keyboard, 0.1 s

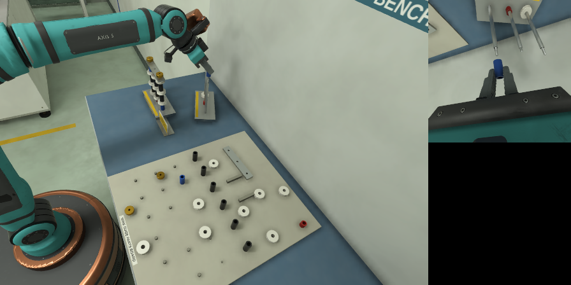R 27 463 761, 58 78 24, -38 0 92, 16. Base. Camera 701, 7 75 65, 100 -10 0

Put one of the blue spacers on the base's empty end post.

> f2 x16
